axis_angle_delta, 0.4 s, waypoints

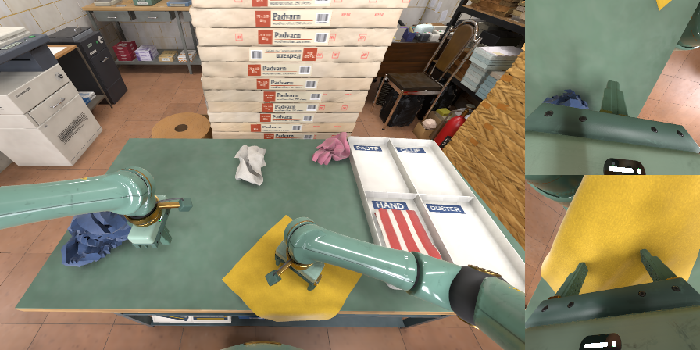R 314 -88 833, 0 0 -100, 63 78 0, 95. L 367 252 932, 0 0 -100, -100 1 0, 0. Base. Head 0 48. Camera 118 0 1457, 67 0 -74, 0 -100 0

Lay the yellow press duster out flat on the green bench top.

right position: 2.0 0.0 -0.5; rotation: 0.77 0.57 0.29 0.4
left position: 0.0 0.0 0.0
base: 0.0 0.0 0.0
head: -0.7 -0.1
